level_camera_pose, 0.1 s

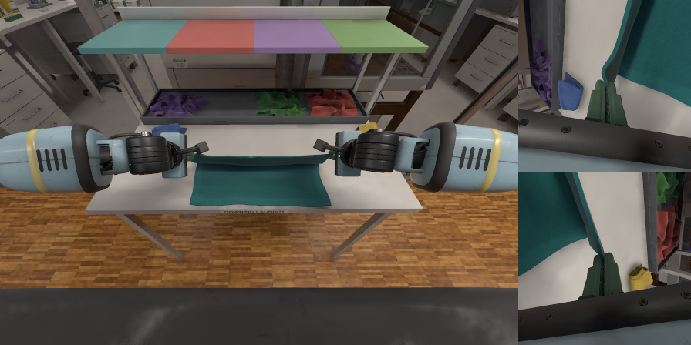R 226 410 396, 0 73 68, 0 -68 73, 2. L -216 416 396, 1 73 69, -1 69 -73, 3. Base. Head 0 52. Camera 1335, 0 78 62, 100 0 0
R556603349500573568500432573002 L446604349501573569499569427003 B500500500 E500500

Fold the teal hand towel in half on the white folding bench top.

R556605346500571570500430571001 L446606347501571570500570429000
